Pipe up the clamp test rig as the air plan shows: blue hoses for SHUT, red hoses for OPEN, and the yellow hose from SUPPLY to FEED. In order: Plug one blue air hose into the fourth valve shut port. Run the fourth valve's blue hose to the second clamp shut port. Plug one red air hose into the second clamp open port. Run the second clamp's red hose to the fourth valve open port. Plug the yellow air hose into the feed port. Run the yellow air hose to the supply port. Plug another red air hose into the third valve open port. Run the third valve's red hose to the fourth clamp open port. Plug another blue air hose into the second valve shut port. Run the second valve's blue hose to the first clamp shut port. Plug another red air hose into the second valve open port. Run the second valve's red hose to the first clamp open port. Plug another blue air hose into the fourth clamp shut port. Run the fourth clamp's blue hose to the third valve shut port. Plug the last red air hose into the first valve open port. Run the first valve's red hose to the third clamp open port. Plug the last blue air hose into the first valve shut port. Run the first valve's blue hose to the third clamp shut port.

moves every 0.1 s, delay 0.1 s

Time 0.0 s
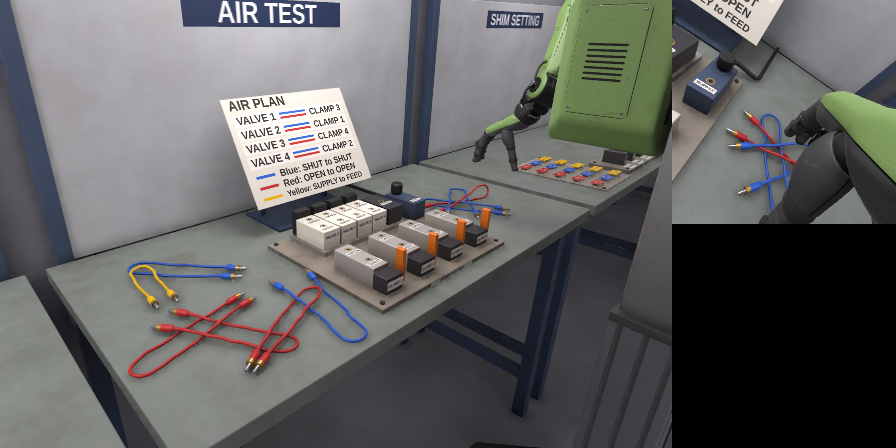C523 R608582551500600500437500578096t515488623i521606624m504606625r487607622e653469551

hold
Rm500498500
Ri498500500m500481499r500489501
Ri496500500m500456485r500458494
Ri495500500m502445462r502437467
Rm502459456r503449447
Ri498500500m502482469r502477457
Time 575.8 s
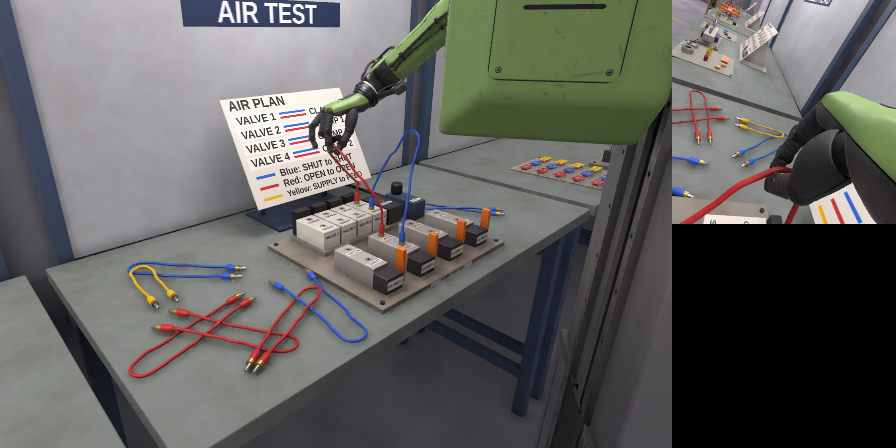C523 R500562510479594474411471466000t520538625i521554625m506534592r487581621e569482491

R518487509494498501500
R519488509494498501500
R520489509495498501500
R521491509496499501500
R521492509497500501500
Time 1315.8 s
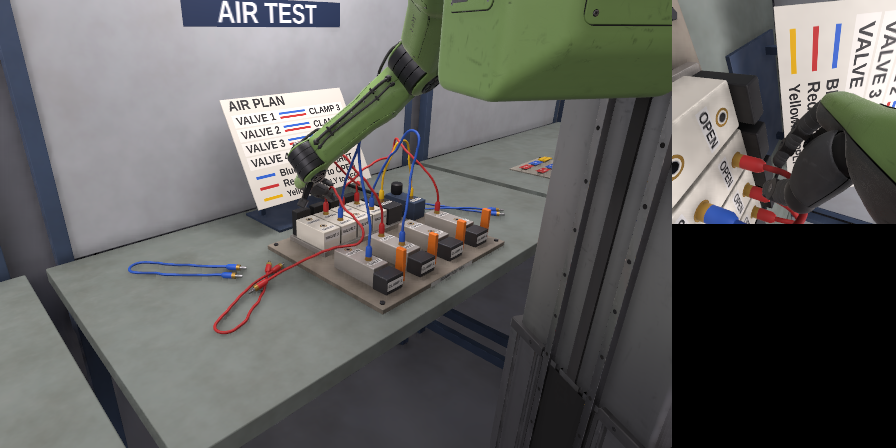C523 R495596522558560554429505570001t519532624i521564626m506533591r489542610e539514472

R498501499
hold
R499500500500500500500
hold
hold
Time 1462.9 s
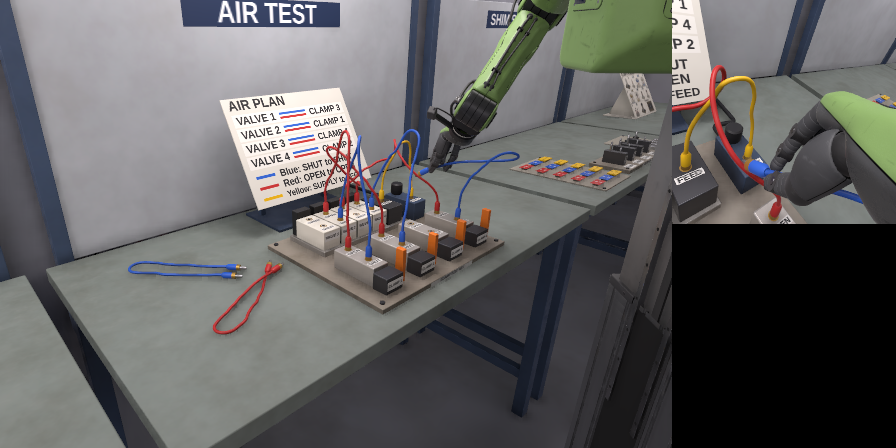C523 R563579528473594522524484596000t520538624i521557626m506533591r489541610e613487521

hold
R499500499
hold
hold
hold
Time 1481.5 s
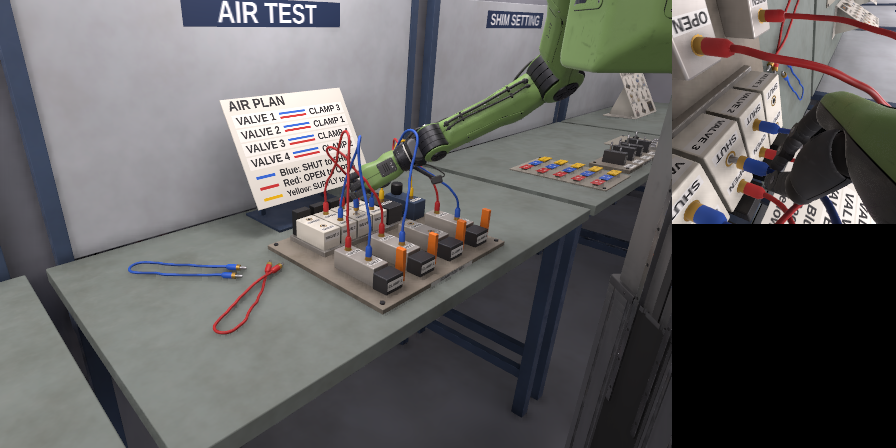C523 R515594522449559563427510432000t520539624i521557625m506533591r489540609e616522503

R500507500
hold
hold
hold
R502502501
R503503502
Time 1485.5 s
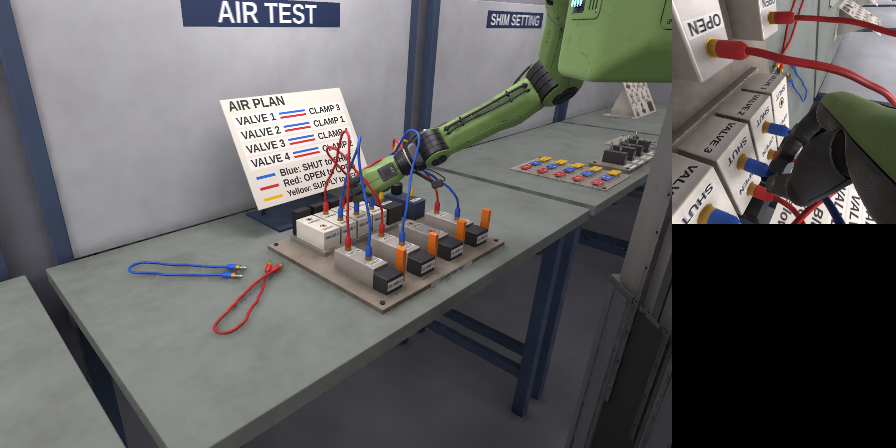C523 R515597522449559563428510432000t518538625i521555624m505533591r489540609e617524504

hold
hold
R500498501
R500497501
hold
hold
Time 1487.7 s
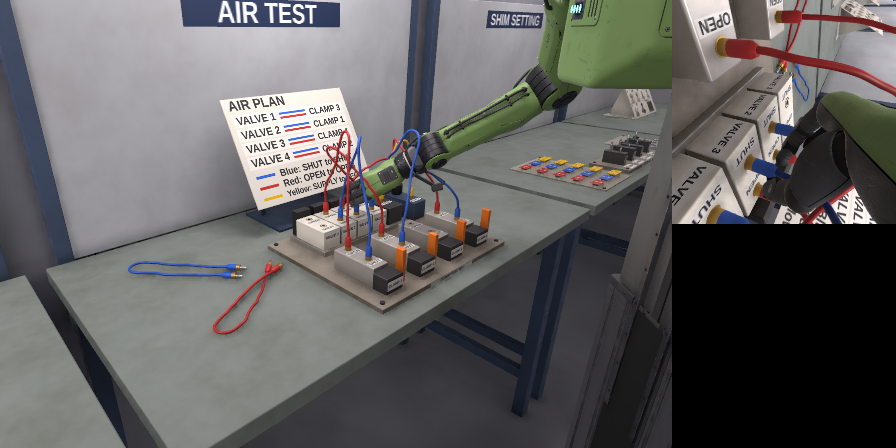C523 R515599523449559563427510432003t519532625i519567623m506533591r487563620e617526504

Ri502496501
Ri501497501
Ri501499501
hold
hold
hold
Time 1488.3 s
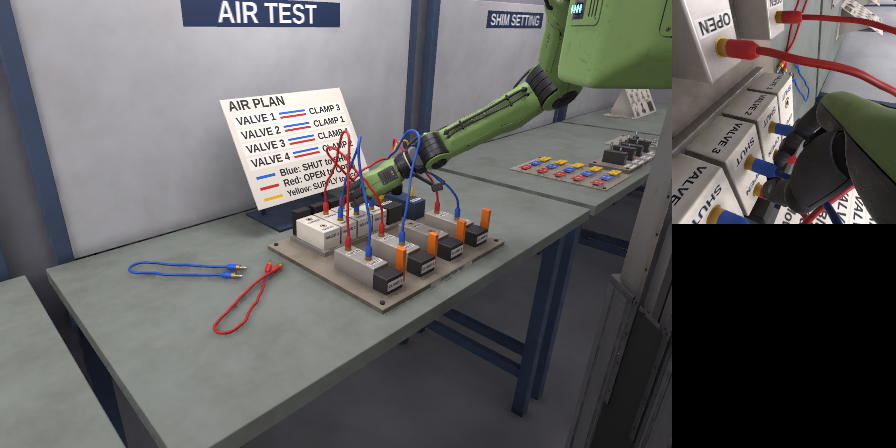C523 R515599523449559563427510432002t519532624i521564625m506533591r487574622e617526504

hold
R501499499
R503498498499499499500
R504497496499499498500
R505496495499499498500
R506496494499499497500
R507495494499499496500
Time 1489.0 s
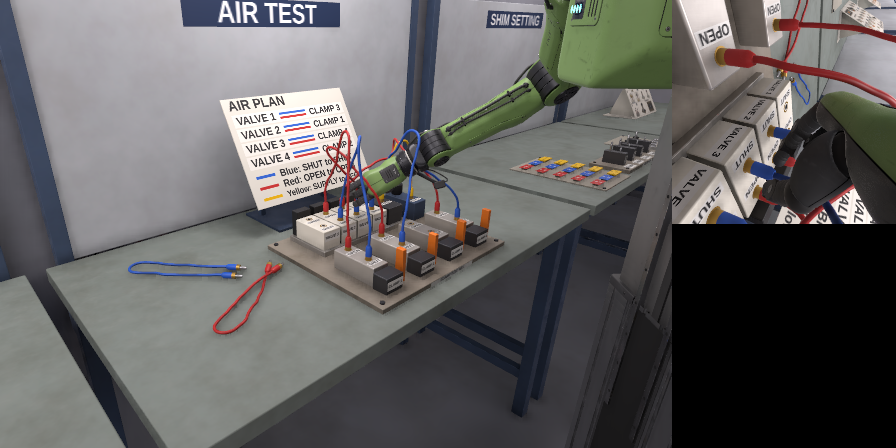C523 R517598521450561562429511431002t519532624i521564625m506533591r487574622e618523505

R507495494499499496500
R507495493499499496500
R506495493499499496500
R506496494499500496500
R505496495500500497500
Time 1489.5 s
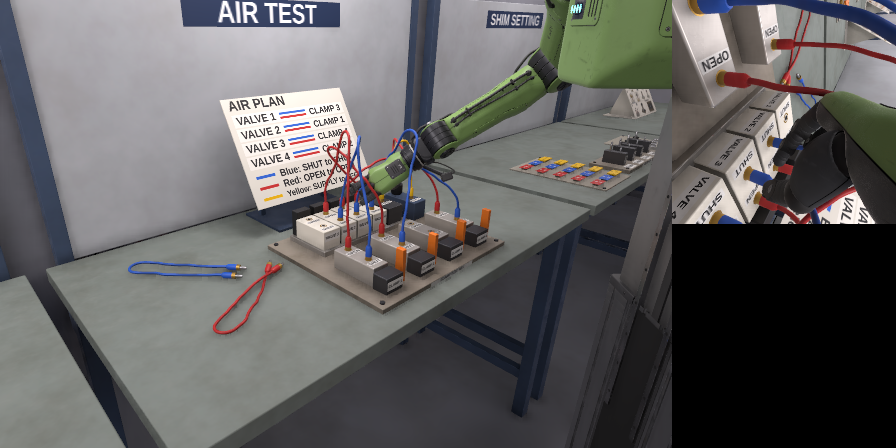C523 R521595518453565560430515430002t519532625i521564625m506533591r487574622e619517509

R504497496500500497500
R503498497
R502498498500500498500
R501499499500500499500
hold
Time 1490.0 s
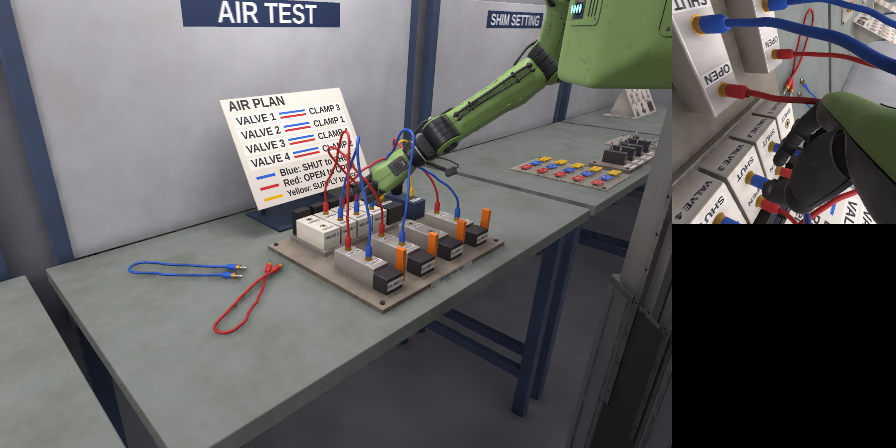C523 R523594516456567560431518430002t519532624i521564625m506533591r487574622e618513512

hold
hold
R501500500499499500500
R503500500498498499500
R505501500498496499500
R507502500497496499500
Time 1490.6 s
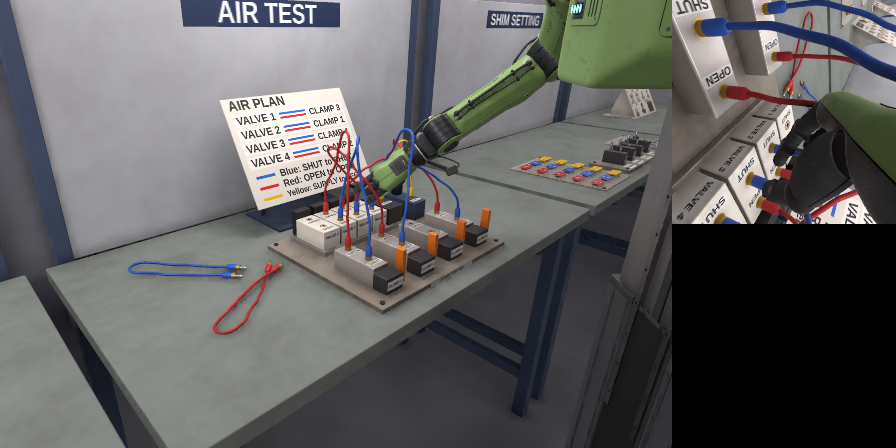C523 R524594516456568558432517429002t519532625i521564625m506533591r487574622e618512513

R509501499496496498500
R511501499496495496500
R512501501496496495500
R513501503497499494500
R514500502498501492500
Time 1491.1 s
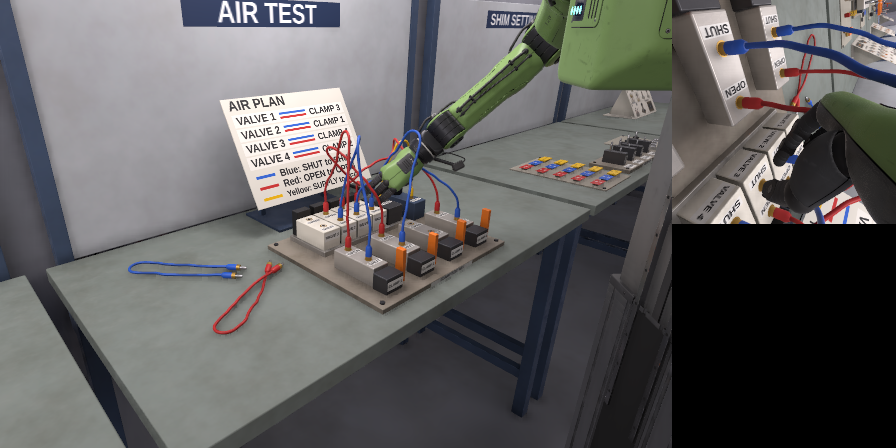C523 R529595515455574550439515422002t519532625i521564625m506533591r487574622e616503517

R515500500497501491500
R514500497497501490500
R513500495499502490500
R513501495501502491500
R514501496503501492500
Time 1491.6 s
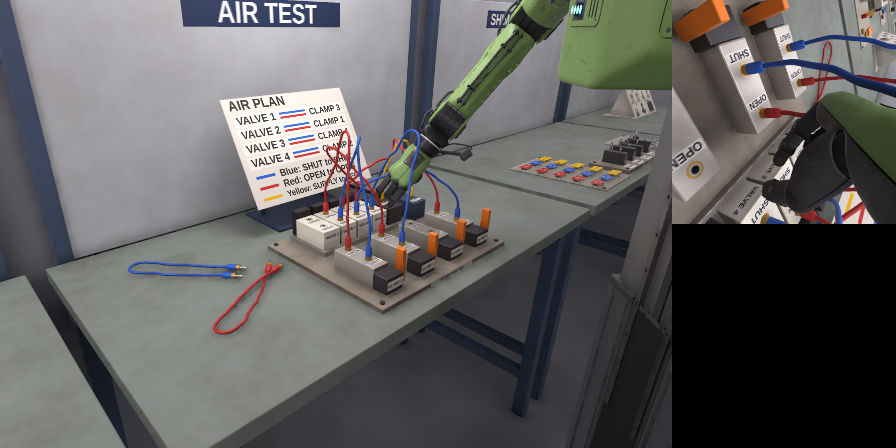C523 R537595515469582548440522423002t519532625i521564625m506533591r487574622e609492522

R515500497505502493500
R514499498507503493500
R513498498508504493500
R511496497507506495500
R509495497505509497500
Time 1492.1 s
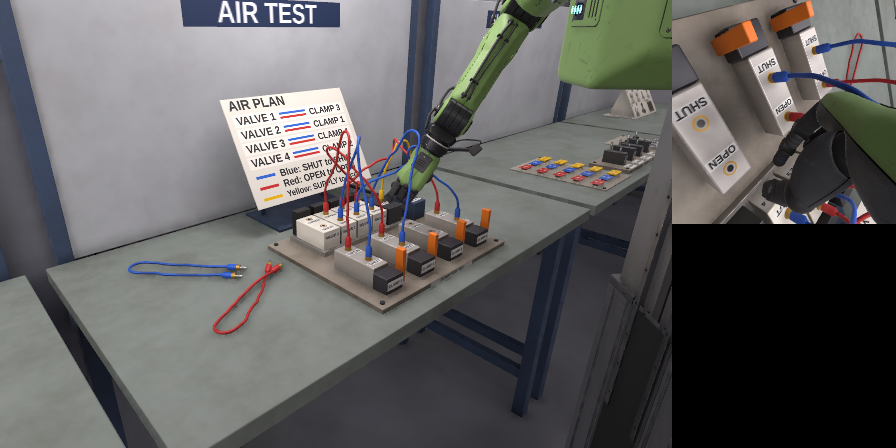C523 R545595514483580557441538429002t519532625i521564625m506533591r487574622e604487524

R509496498503511498500
R509496498502511499500
R508497498501511500500
R508497497500512500500
R509497497501512500500
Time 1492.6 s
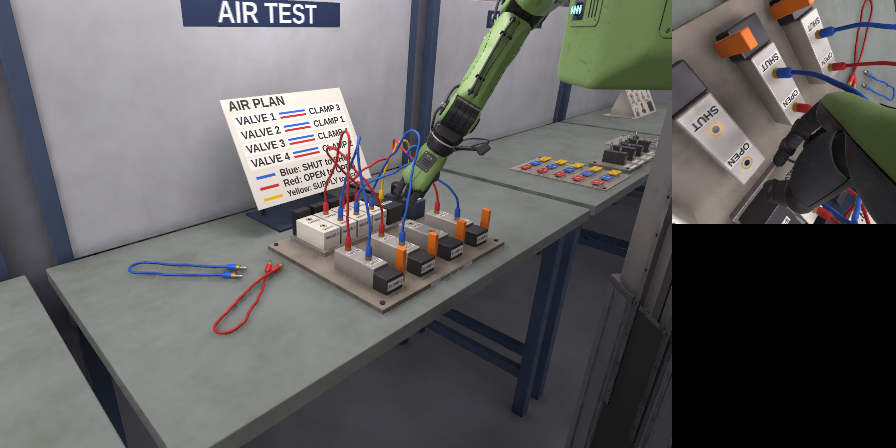C523 R551593513497577564430544444002t519532625i521564625m506533591r487574622e604487524

R510497497501511500500
R510496496501511500500
R511495494502509500500
R512494492503507499500
R512493492503504498500
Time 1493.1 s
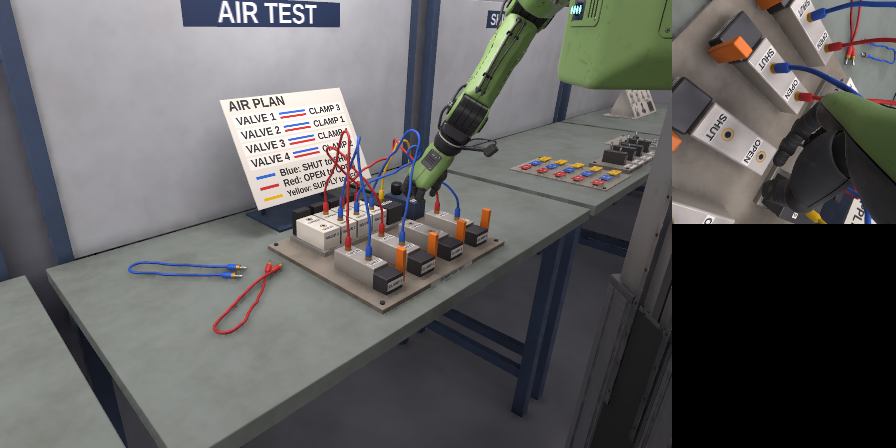C523 R557591511510576565420545460002t519532625i521564625m506533591r487574622e608489523

R512493492502502497500
R511494491502500497500
R511494491503499497500
R511493490502500497500
R511493489501500497500
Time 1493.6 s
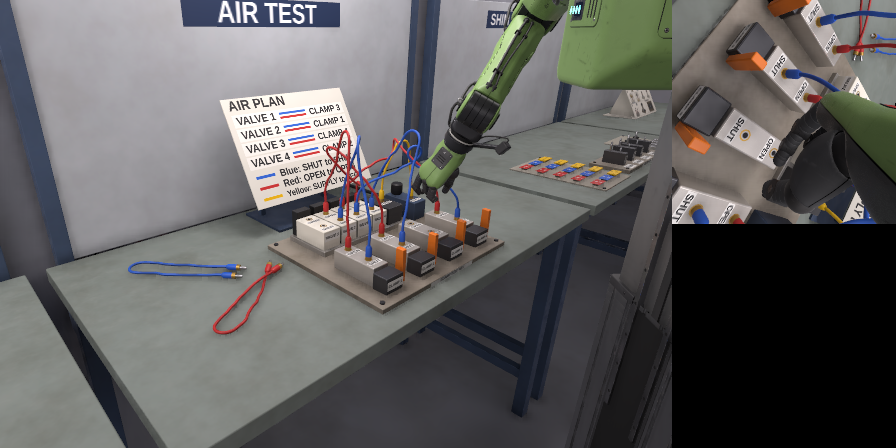C523 R563588507516572568421551466002t519532625i521564625m506533591r487574622e611490522

R510494489
R509495489501500498500
R510495489501500498500
R511495488500501498500
R510496488499501499500
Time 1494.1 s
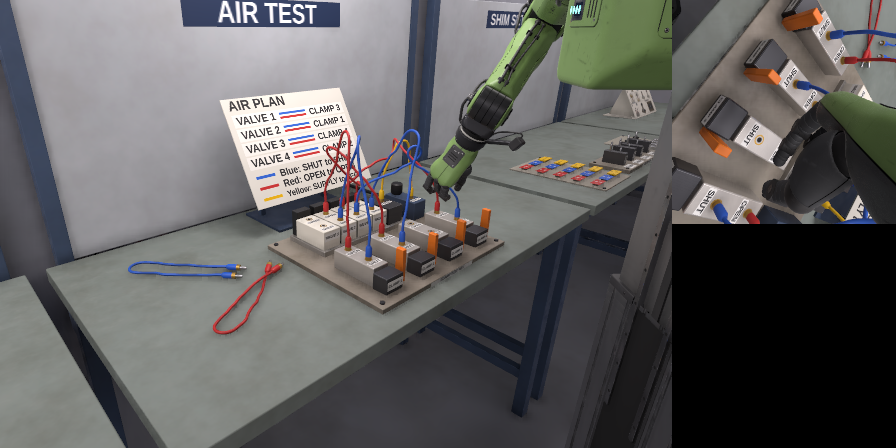C523 R569584501519570569423555466002t519532625i521564625m506533591r487574622e616493520

R508497488498501499500
R504499487496502501500
R500501485494503503500
R498502485493503504500
R496502486493502504500
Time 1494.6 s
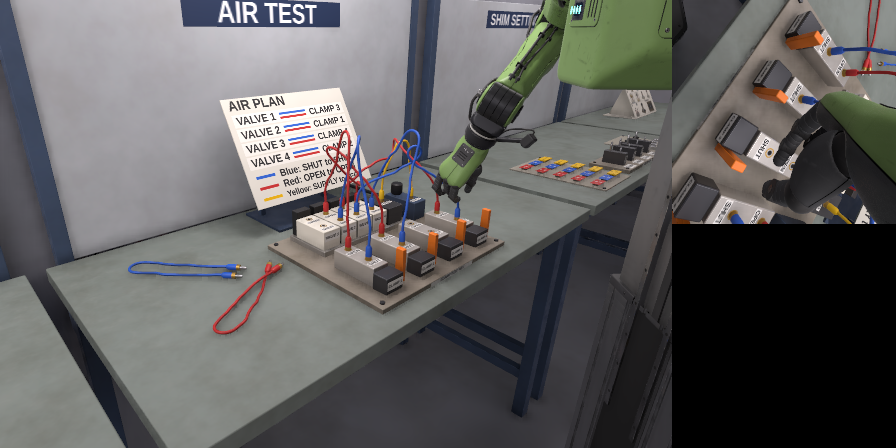C523 R572584493521574564422552466002t519532625i521564625m506533591r487574622e622496517

R494502487493501504500
R493502487492500504500
R492501487492500504500
R491501487493500504500
R490500487494499505500
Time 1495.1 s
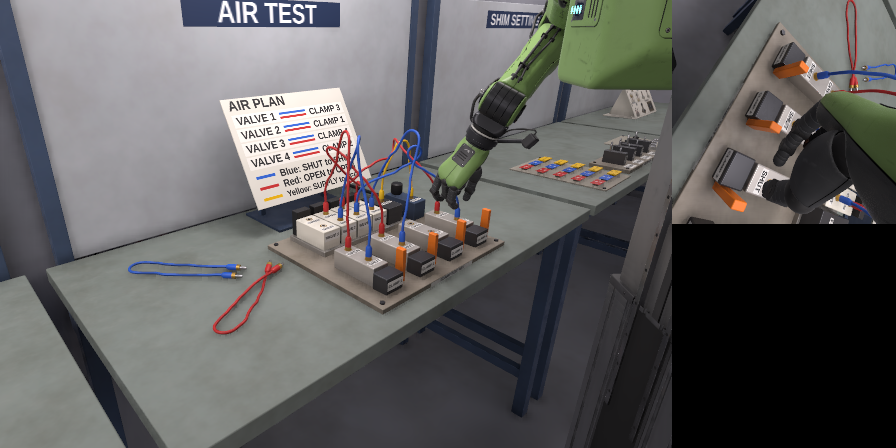C523 R569585486516583553417541461002t519532625i521564625m506533591r487574622e623496517

R491499488494499505500
R490499489493499504500
R489499490493498504500
R488498490494498504500
R489497490495498505500
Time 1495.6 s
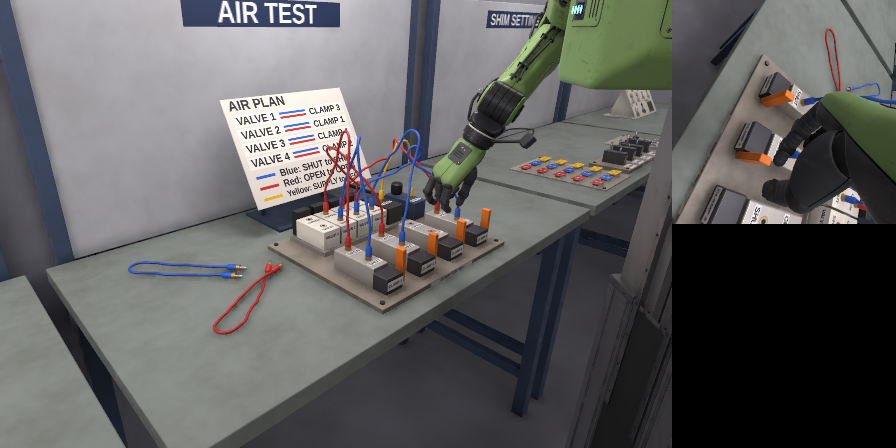C523 R563585479508590542415528455002t519532625i521564625m506533591r487574622e623496517

R490497491495498504500
R491497492496498504500
R491497493496498504500
R491497494496498503500
R492498495497498503500
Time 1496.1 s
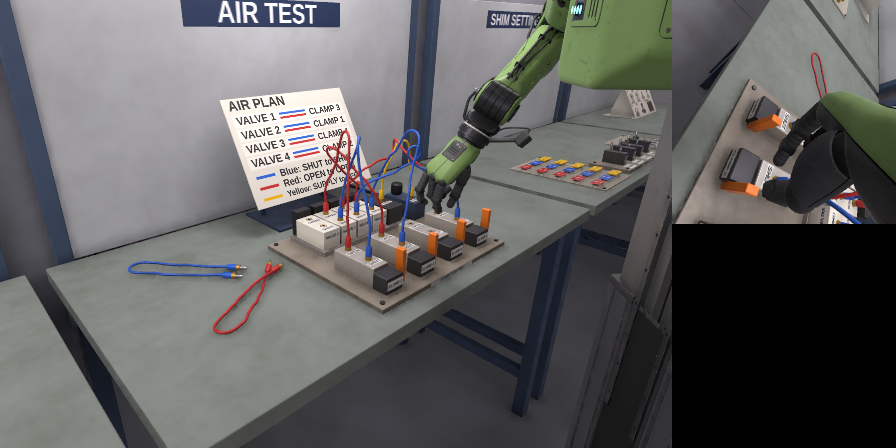C523 R557583474500594534416518450002t519532625i521564625m506533591r487574622e622497517

R494498496498498503500
R495498496498498502500
R496498497
R496499498499499501500
R497499498499499501500
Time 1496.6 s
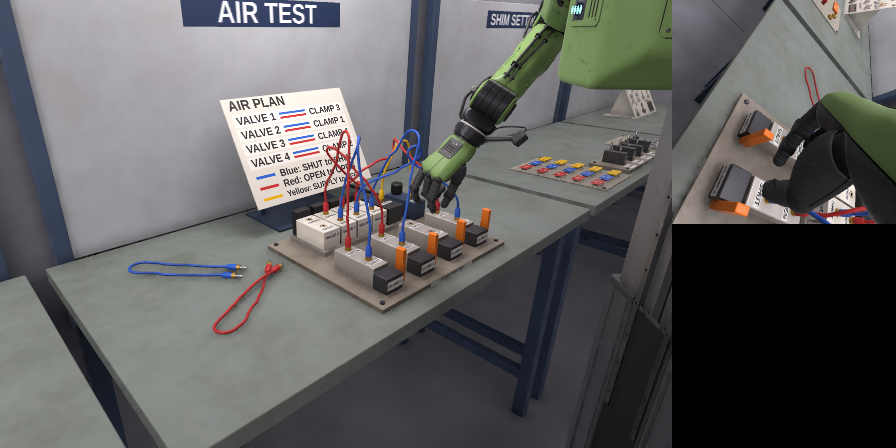C523 R554582472495595530417512446002t519532625i521564625m506533591r487574622e620497518

R499500499
hold
hold
hold
B500500505
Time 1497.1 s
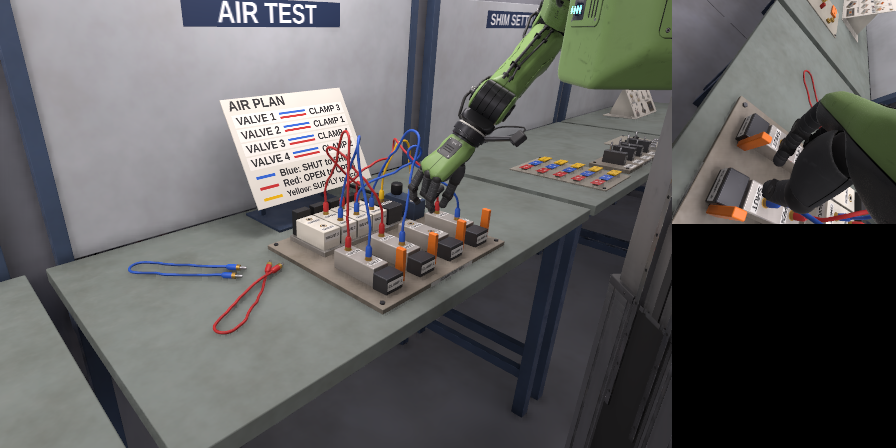C523 R553582471494595529417511445002t519532625i521564625m506533591r487574622e620497518

B500500515
B500500526
R499500499 B500500536
R499500499500499500500 B500500546
B500500554
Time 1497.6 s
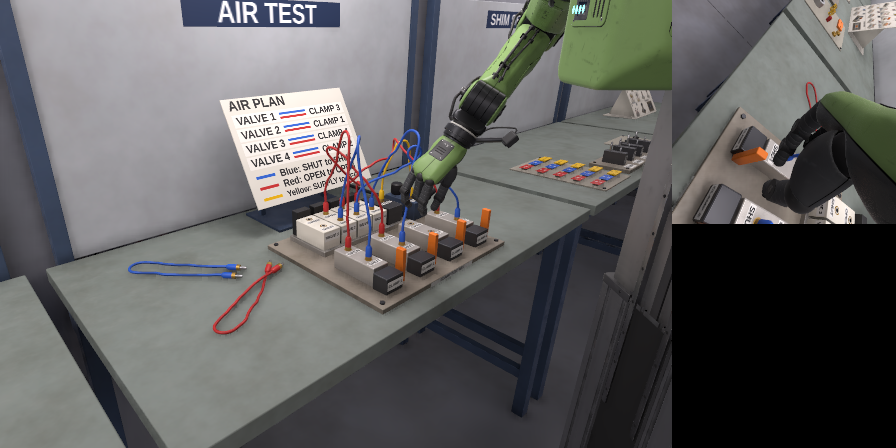C523 R547582466491596528422511438002t519532625i521564625m506533591r487574622e612497518

B500500561
B500500567
R499499499 B500500572
B500500576
B500500578
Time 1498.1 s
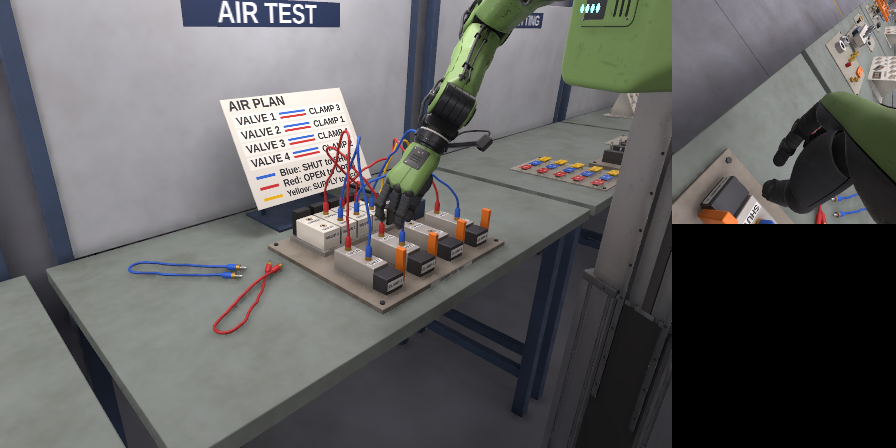C523 R531582449484596525441511420002t519532625i521564625m506533591r487574622e582497516

B500500579
B500500579
B500500577
B500500573
B500500568
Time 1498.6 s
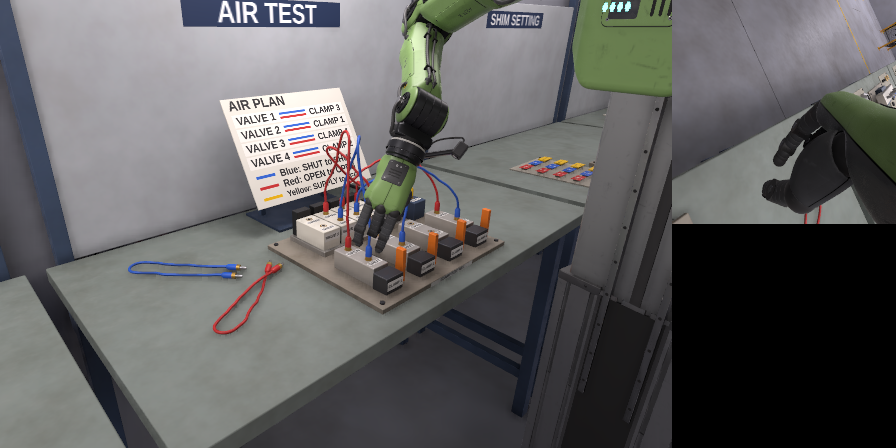C523 R520582424477596519467511406002t519532625i521564625m506533591r487574622e548496503

B500500561
B500500554
B500500545
B500500536
R501500501 B500500526
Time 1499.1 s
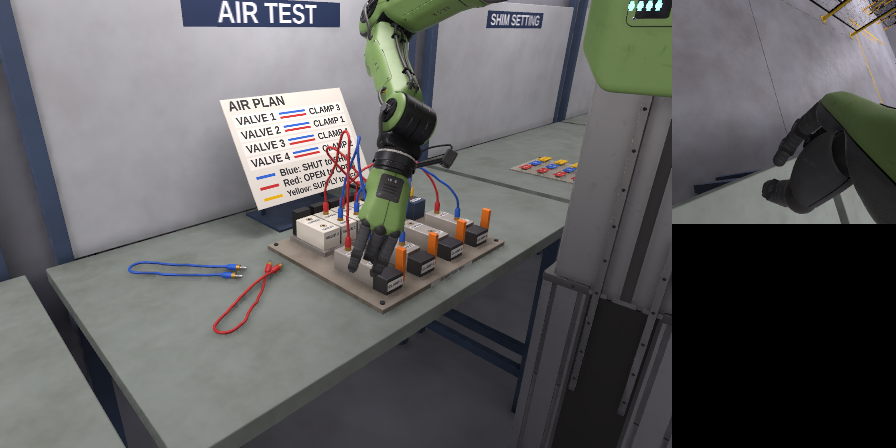C523 R516582406474596514487511401002t519532625i521564625m506533591r487574622e526496488

B500500516
B501500506
B509500501
B523500499
R498501498 B538500499
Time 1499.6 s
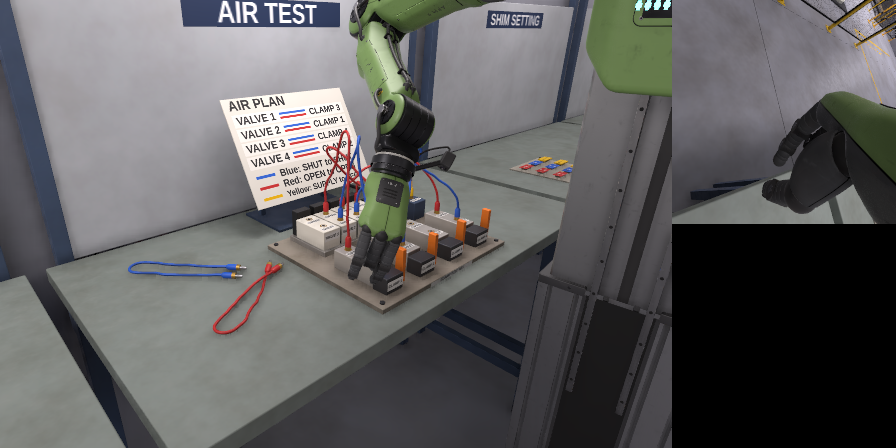C523 R515582401473595513491511401002t519532625i521564625m506533591r487574622e520496482

B549500499
B555500499
B556500499
B553500500
B545500500
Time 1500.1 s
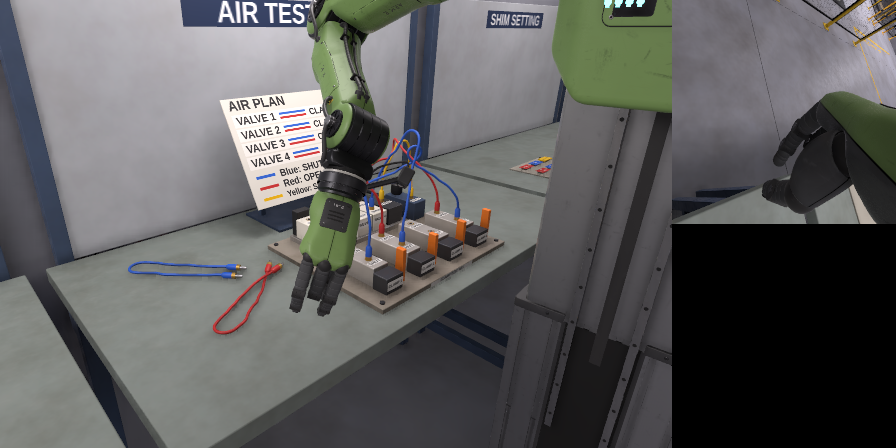C523 R495582379474595513491511401002t519532625i521564625m506533591r487574622e503497463

B532500500
B517500500
B506500497
B502500490
B503500480
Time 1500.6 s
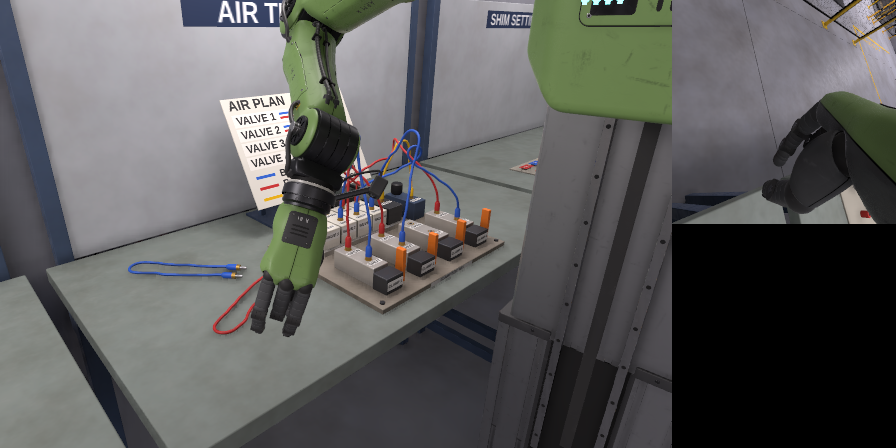C523 R487582371474595514490511401002t519532625i521564625m506533591r487574622e493496452

R500500500500501500500 B506500469
R498501498 B508500459
B510499449
B511499441
B513499435
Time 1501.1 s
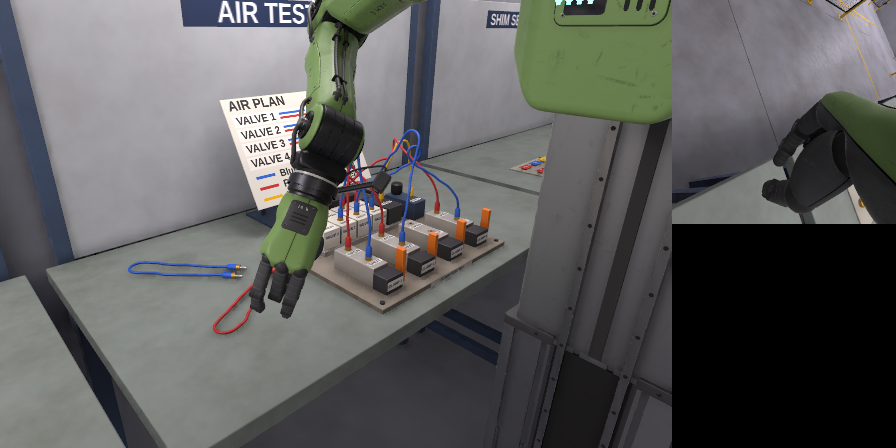C523 R486582382476596518475511404002t519532625i521564625m506533591r487574622e503497460

B514499431
B515499426
B515499423
B516499421
B516499422
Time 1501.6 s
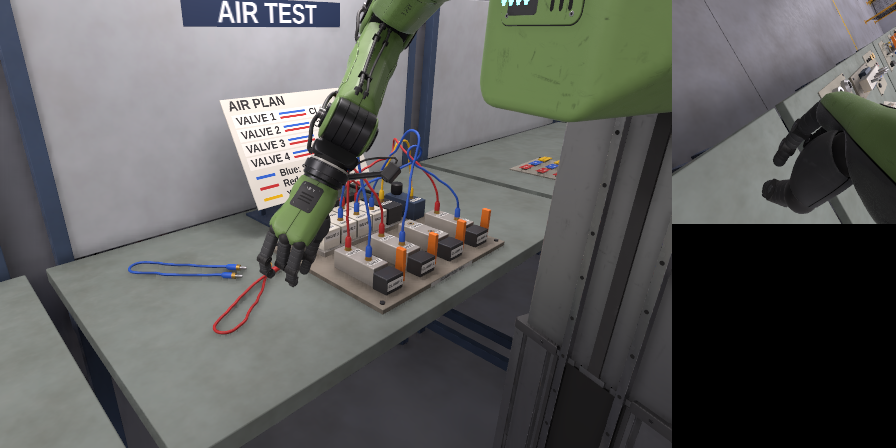C523 R488582402482595523449511415002t519532625i521564625m506533591r487574622e525497472

B515499423
R500500500 B515499426
B514499431
B513499437
B511499444
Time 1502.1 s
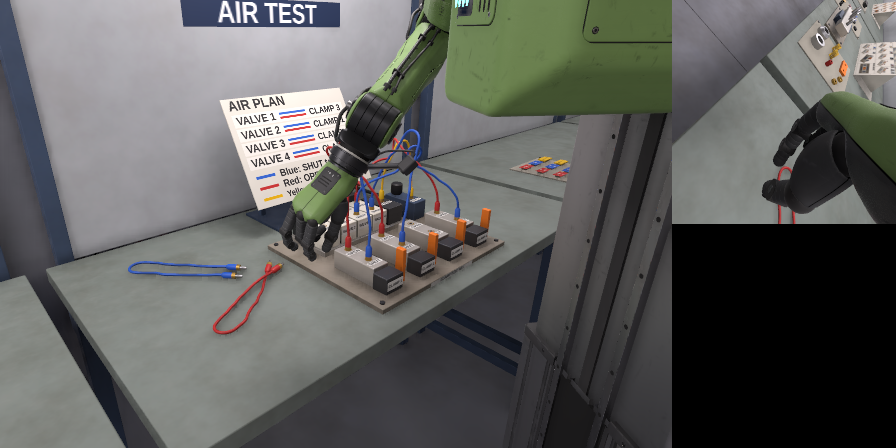C523 R495582421489596528428511432002t519532625i521564625m506533591r487574622e551497478

B509499453
B507499462
B506499472
B504500482
B502500492
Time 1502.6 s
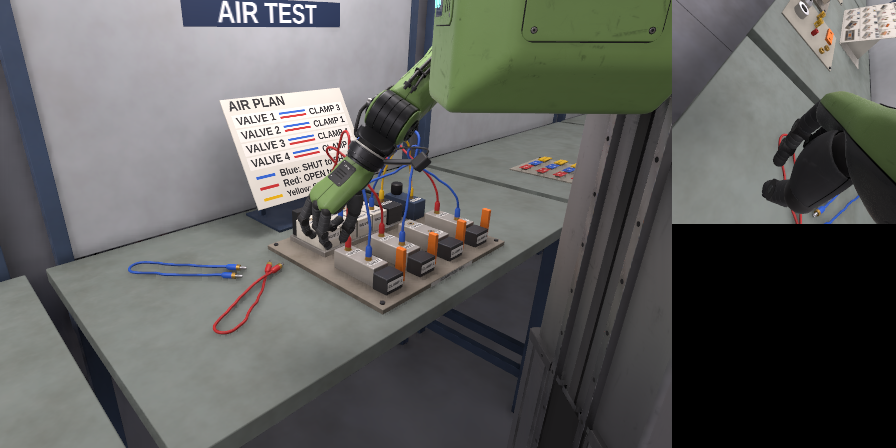C523 R501582430493595529418511444002t519532625i521564625m506533591r487574622e567497478

R499499499
hold
hold
hold
Rr500514500
Rr501517501
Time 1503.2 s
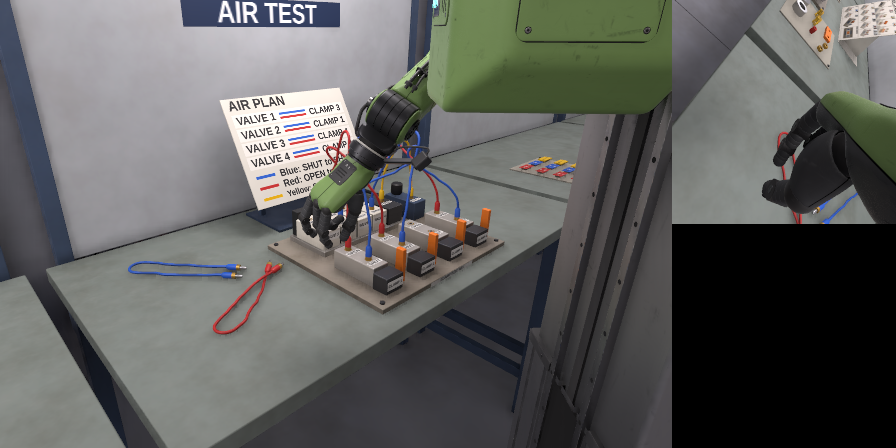C523 R501582430493596529418511444002t519532625i521564625m506533591r487574622e568497478

Rr500517500
Rr499517498
Rr498517497
Rr498517496
Rr498516495
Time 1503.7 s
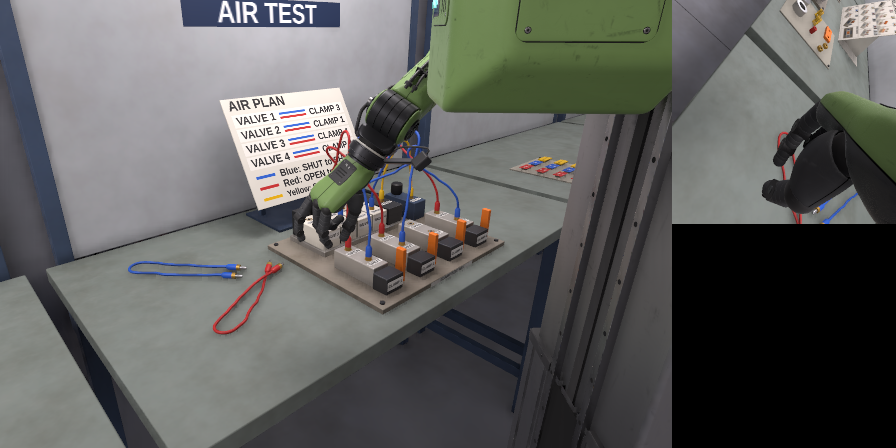C523 R501582430493595529418511444002t519532625i521564625m506533591r487601621e568497478

Rr498516494
Rr499516492
Rr499515491
Rr499515490
hold
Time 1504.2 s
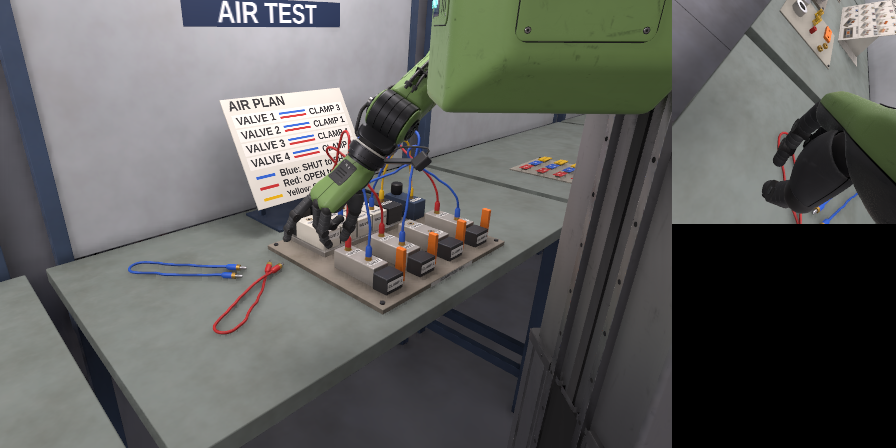C523 R501582430493596529418511444002t519532625i521564625m506533591r484627611e568497478

Rr499507495
R499500501501500500500r499506496
R499501502502501501500r499505496
R498502504502501501500r500505496
R498502505503501501500r500504496
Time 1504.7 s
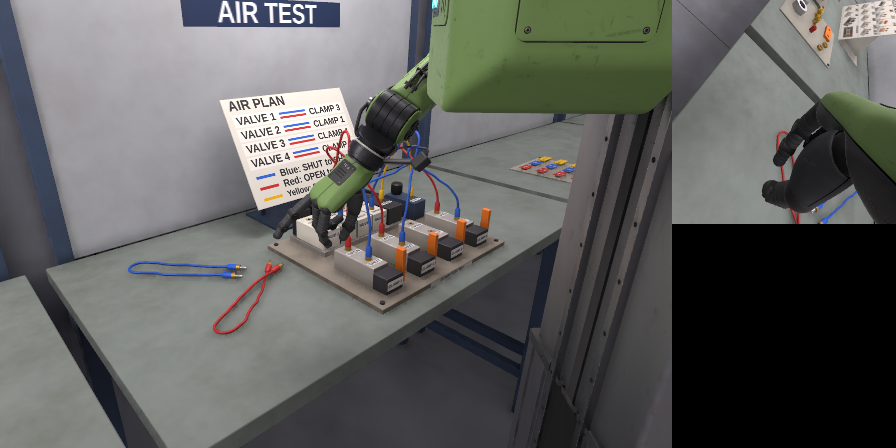C523 R501582431493595530417511445002t519532625i521564625m506533591r483641601e569498477

R497502506504501501500
R496502506505501502500
R495503508506501502500
R496504509506502501500
R495504509507502501500
